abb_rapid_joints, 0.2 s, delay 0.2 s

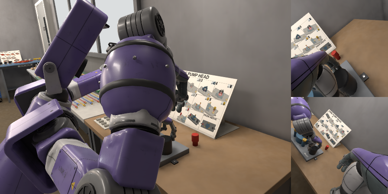R joints 142 86 -53 123 -66 100 -159, 332 -300 322, 0 0 -100, 91 42 0, 52, tips 15 13 124, 23 80 125, 6 81 125, -10 40 66. L joints 133 17 -100 117 61 -86 103, 473 -40 81, 0 0 -100, -100 -1 0, 62, tips 15 -8 124, 24 -85 126, 6 -85 125, -10 -40 66. Torso joints 358. Base. Camera 56 -718 517, 43 85 -30, 88 -47 -7
T_ROB_R: MoveAbsJ [142.4,86.3,-53.5,122.9,-66.1,100.1,-159.1], vmax, fine, tool0;
T_ROB_R: g_MoveTo 52.3;
T_ROB_R: Set_thumb [15.1,13.2,124.4];
T_ROB_R: Set_index [23.1,80.3,125.4];
T_ROB_R: Set_middle [5.7,80.6,125.5];
T_ROB_R: Set_ring [-9.8,40.3,65.8];
T_ROB_L: MoveAbsJ [133.4,17.3,-100.5,117.1,60.6,-86.2,103.3], vmax, fine, tool0;
T_ROB_L: g_MoveTo 61.9;
T_ROB_L: Set_thumb [15.0,-8.4,124.3];
T_ROB_L: Set_index [23.9,-85.4,125.7];
T_ROB_L: Set_middle [6.3,-85.1,125.3];
T_ROB_L: Set_ring [-9.9,-40.0,66.0];
Set_torso [357.8];
Set_base [0.0,0.0,0.0];

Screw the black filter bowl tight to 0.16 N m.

T_ROB_R: g_MoveTo 52.7;
T_ROB_R: Set_thumb [15.4,12.4,124.5];
T_ROB_R: Set_index [23.2,80.4,125.4];
T_ROB_R: Set_ring [-9.8,40.7,65.3];
T_ROB_L: MoveAbsJ [133.1,16.8,-100.6,116.2,60.3,-85.9,103.0], vmax, fine, tool0;
T_ROB_L: g_MoveTo 60.1;
T_ROB_L: Set_thumb [15.1,-10.8,124.3];
T_ROB_L: Set_index [23.9,-83.2,125.7];
T_ROB_L: Set_middle [6.3,-82.6,125.3];
T_ROB_L: Set_ring [-9.9,-39.9,66.1];
Set_base [-0.1,0.1,0.0];
